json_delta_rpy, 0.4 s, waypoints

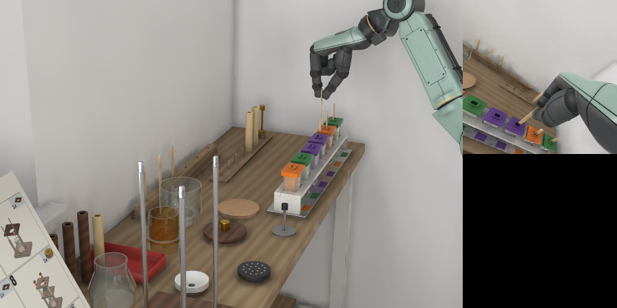R 459 224 204, 14 11 -98, 69 70 18, 0, tips 20 47 148, 23 62 150, 8 54 76, -14 51 67. Base. Camera -1054 955 681, 88 -30 -35, -32 -95 1

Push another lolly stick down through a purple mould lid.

{"arm": {"position": {"x": 0.7, "y": -0.1, "z": -9.2}, "rotation": {"roll": 0.6, "pitch": -0.4, "yaw": 0.0}, "thumb": {"thumb_x": 3.5, "thumb_y": 14.1, "thumb_z": -5.0}, "index": {"index_x": 1.9, "index_y": -14.8, "index_z": -5.7}, "middle": {"middle_x": 0.0, "middle_y": -0.8, "middle_z": 0.6}, "ring": {"ring_x": 0.1, "ring_y": -0.8, "ring_z": 0.5}}, "base": {"forward": 0.1, "left": 0.0, "turn_left": 0.0}}
